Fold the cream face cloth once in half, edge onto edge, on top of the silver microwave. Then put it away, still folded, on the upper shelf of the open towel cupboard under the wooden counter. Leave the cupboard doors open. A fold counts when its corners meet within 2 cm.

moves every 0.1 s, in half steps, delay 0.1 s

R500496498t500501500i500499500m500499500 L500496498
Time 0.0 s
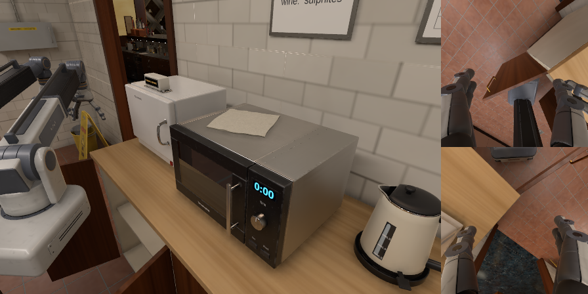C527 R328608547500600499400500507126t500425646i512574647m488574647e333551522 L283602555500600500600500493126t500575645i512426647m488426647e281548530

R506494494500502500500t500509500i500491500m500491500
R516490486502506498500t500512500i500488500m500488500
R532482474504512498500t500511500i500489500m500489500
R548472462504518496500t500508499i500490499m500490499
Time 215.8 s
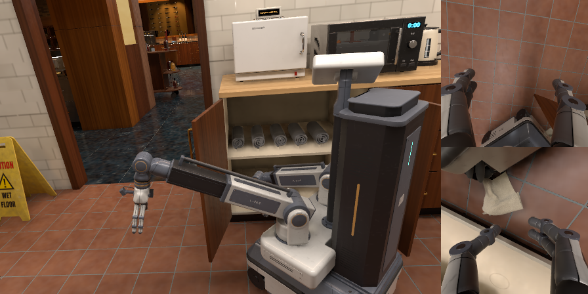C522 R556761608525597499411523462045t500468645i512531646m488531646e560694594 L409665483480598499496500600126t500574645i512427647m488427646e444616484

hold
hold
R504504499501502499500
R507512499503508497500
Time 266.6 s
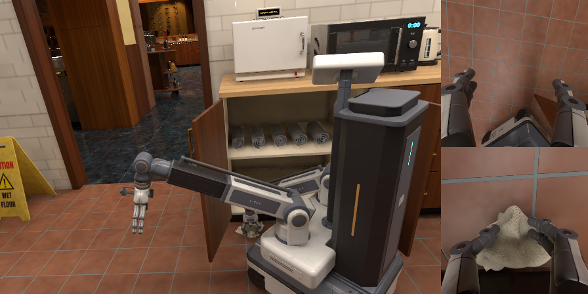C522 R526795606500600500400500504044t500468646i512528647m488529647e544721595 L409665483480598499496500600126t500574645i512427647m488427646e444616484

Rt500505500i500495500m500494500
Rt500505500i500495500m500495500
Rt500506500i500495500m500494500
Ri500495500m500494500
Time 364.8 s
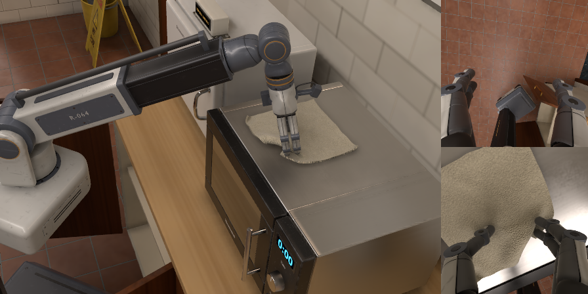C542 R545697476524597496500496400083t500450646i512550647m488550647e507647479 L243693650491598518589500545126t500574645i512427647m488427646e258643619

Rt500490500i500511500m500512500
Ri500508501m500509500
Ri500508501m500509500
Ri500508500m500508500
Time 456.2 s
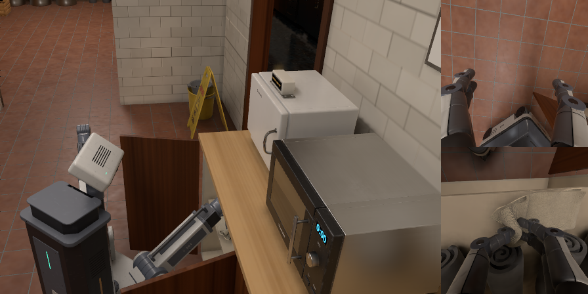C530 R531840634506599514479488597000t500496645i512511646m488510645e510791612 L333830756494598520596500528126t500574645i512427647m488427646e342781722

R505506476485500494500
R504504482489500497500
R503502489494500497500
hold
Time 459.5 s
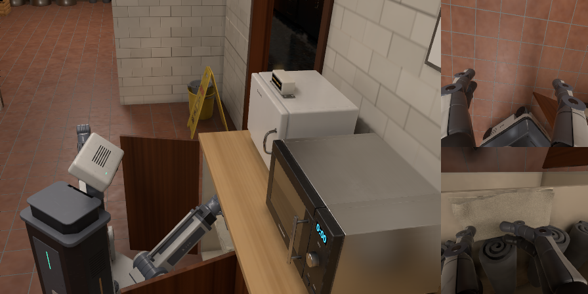C530 R529833640511594532475472593046t500425645i512486633m488488634e506788608 L333830756494598520596500528126t500574645i512427647m488427646e342781722

R487472546535494513500
R488470548534496515500
R487468554533496518500
R484468557532494516500
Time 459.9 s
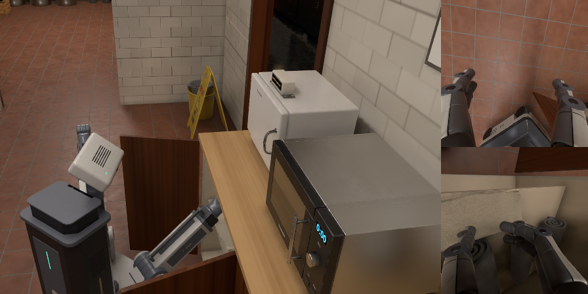C530 R526827651500584554476448582045t500425645i512486633m488488634e509788606 L333830756494598520596500528126t500574645i512427647m488427646e342781722

R483466560531496515500
R484464564531496515500
R483462567528496514500
R484466564526498513500
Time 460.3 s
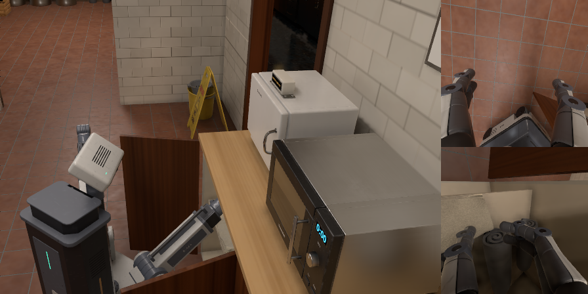C530 R523820665490571570481429568045t500425645i512486633m488488634e511788610 L333830756494598520596500528126t500574645i512427647m488427646e342781722

R483470556522498511500
R489476541517498506500
R492482527512500505500
R496490514506500503500
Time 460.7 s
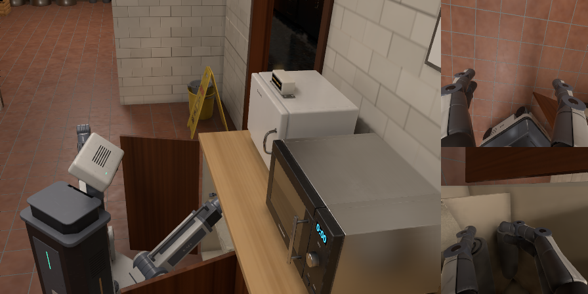C530 R520815675486561578484421559045t500425645i512486633m488488634e511789614 L333830756494598520596500528126t500574645i512427647m488427646e342781722

hold
hold
hold
R498496505503502501500t500513503i500532513m500533512
R495494516506504499500t500518500i500563514m500564513
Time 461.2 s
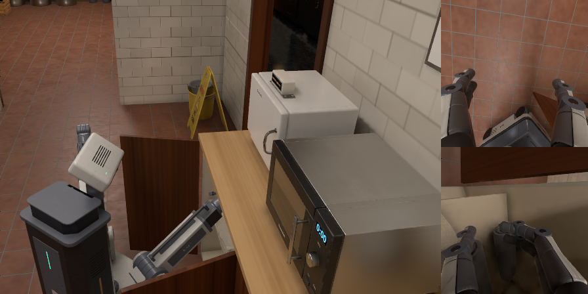C530 R520814676486559579485420558047t500427646i512490636m488492637e511789614 L333830756494598520596500528126t500574645i512427647m488427646e342781722

R492492527508508498500t500512500i500560512m500561511
R490488535510512497500t500506498i500542504m500542503
R489486538510516494500i500525498m500522498
R488486536511520491500m500510498
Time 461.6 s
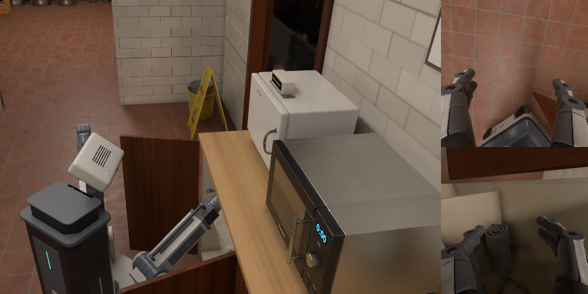C530 R518812683494555584487416554094t500440646i512550648m488553648e506790617 L333830756494598520596500528126t500574645i512427647m488427646e342781722

R491488528508524491500
R492490518505526488500
R493490513503526489500
R493492508500526488500
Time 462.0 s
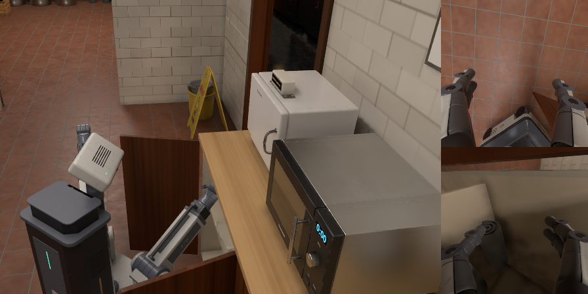C530 R517810688513551585490415552100t500441646i512558647m488558647e495791620 L333830756494598520596500528126t500574645i512427647m488427646e342781722

R494494506497528490500
R493492504495528491500
R492492502495526491500
R489492501493526492500
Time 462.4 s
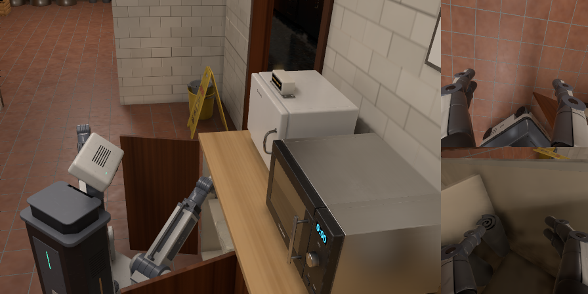C530 R516809689532552579495418556100t500441646i512558647m488558647e485790623 L333830756494598520596500528126t500574645i512427647m488427646e342781722

R485492497492526493500
R481490495488524495500
R476488490485522497500
R471488489481518499500
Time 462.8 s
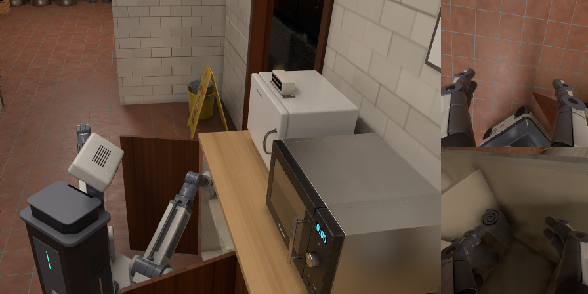C530 R513808688547557567503423563100t500441646i512558647m488558647e476786628 L333830756494598520596500528126t500574645i512427647m488427646e342781722

R460490486480512505500
R449490483480506509500
R441492481480500514500
R433496478480496518500
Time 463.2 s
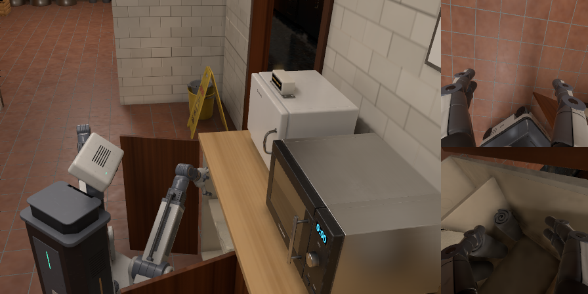C530 R502806685547568556510433574100t500441646i512558647m488558647e468779631 L333830756494598520596500528126t500574645i512427647m488427646e342781722

R426500475482492522500
R421500474485488522500
R417504471488486523500
R415506472488486523500
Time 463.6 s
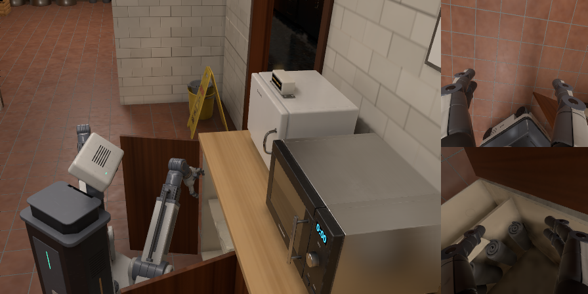C530 R486807679532580551514443581100t500441646i512558647m488558647e462774630 L333830756494598520596500528126t500574645i512427647m488427646e342781722

R422506473489486520500
R433504478489488518500
R452502484492492514500
R469500490494494510500
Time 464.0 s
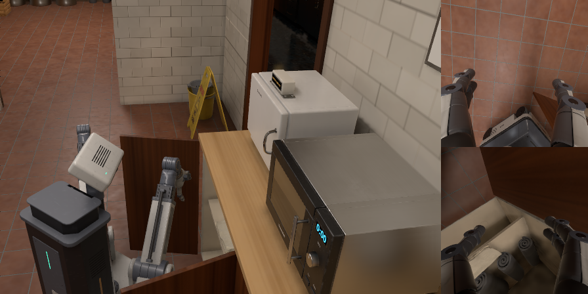C530 R471809675518587546514451586100t500441646i512558647m488558647e457772628 L333830756494598520596500528126t500574645i512427647m488427646e342781722

R484500493
hold
hold
hold
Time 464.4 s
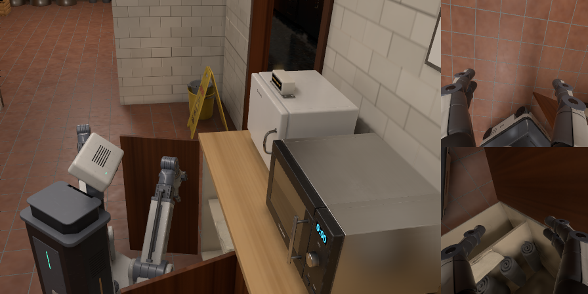C530 R469809674516588546514452587100t500441646i512558647m488558647e457772628 L333830756494598520596500528126t500574645i512427647m488427646e342781722

hold
hold
hold
hold
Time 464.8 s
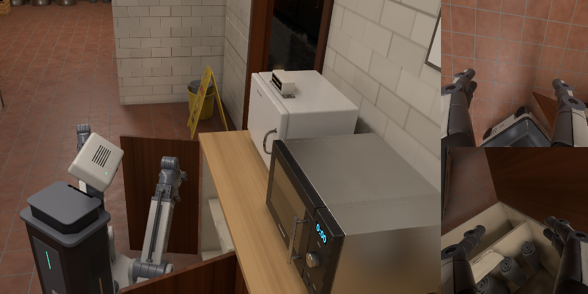C530 R469809674516588546514452587100t500441646i512558647m488558647e457772628 L333830756494598520596500528126t500574645i512427647m488427646e342781722

hold
hold
hold
hold
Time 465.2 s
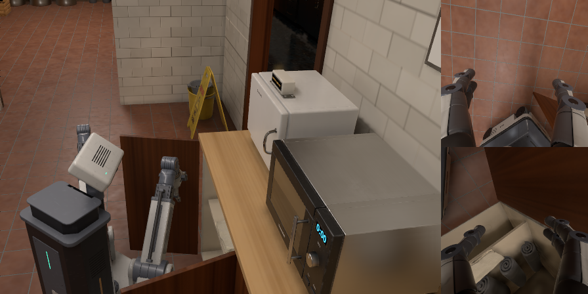C530 R469809674516588546514452587100t500441646i512558647m488558647e457772628 L333830756494598520596500528126t500574645i512427647m488427646e342781722

done
